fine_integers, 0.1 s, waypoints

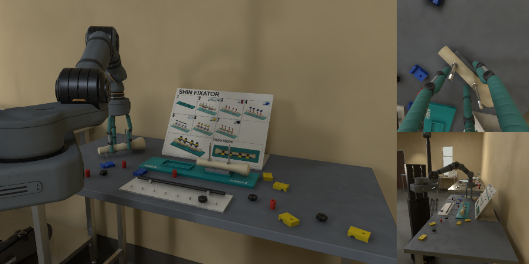R 345 536 889, 0 0 -100, -17 99 0, 69. Base. Camera 109 -679 1273, 43 87 -26, 90 -44 2
34504,53645,88867,2619,-31279,30,6946,0,0,0

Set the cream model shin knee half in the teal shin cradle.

34503,53645,88567,2630,-31286,-20,6941,-3,1,-3
